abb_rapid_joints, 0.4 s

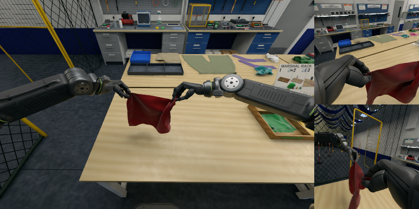R joints 88 59 -92 108 138 -29 -17, 493 -79 308, -20 66 -73, 71 60 36, 0, tips 12 38 102, 17 46 105, 3 47 104, -10 42 102, -23 44 92. L joints 86 61 -84 114 78 -44 65, 536 132 292, -4 -59 -81, -100 7 0, 0, tips 13 -38 102, 18 -48 104, 4 -48 104, -11 -44 102, -23 -46 91. Torso joints 765. Base. Head 0 45. Camera 135 0 637, 70 0 -71, 0 -100 0
T_ROB_R: MoveAbsJ [87.6,59.4,-92.2,108.4,138.1,-29.1,-16.8], vmax, fine, tool0;
T_ROB_R: g_MoveTo 0.0;
T_ROB_R: Set_thumb [12.1,38.0,102.2];
T_ROB_R: Set_index [17.4,46.3,104.9];
T_ROB_R: Set_middle [3.1,46.8,104.0];
T_ROB_R: Set_ring [-10.4,42.3,102.1];
T_ROB_R: Set_little [-23.1,44.1,92.1];
T_ROB_L: MoveAbsJ [85.7,61.1,-83.9,113.6,77.6,-44.3,65.5], vmax, fine, tool0;
T_ROB_L: g_MoveTo 0.0;
T_ROB_L: Set_thumb [13.3,-37.9,102.5];
T_ROB_L: Set_index [17.8,-47.6,104.3];
T_ROB_L: Set_middle [3.7,-47.9,104.3];
T_ROB_L: Set_ring [-10.7,-44.3,102.1];
T_ROB_L: Set_little [-23.4,-46.0,91.4];
Set_torso [764.5];
Set_base [0.0,0.0,0.0];
Set_head [0.0,45.0];

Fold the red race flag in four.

T_ROB_R: MoveAbsJ [83.4,63.9,-91.5,116.8,136.1,-15.6,-17.9], vmax, fine, tool0;
T_ROB_R: Set_thumb [13.6,43.4,100.2];
T_ROB_R: Set_index [17.5,41.6,103.5];
T_ROB_R: Set_middle [3.3,45.5,103.4];
T_ROB_R: Set_ring [-10.4,42.7,102.1];
T_ROB_R: Set_little [-23.0,44.5,92.1];
T_ROB_L: MoveAbsJ [85.7,60.6,-83.6,111.8,81.1,-44.2,61.0], vmax, fine, tool0;
T_ROB_L: Set_thumb [13.5,-43.7,99.8];
T_ROB_L: Set_index [17.5,-43.2,102.7];
T_ROB_L: Set_middle [3.7,-47.2,103.9];
T_ROB_L: Set_ring [-10.7,-44.7,102.1];
T_ROB_L: Set_little [-23.3,-46.5,91.4];
Set_base [0.1,0.1,0.0];
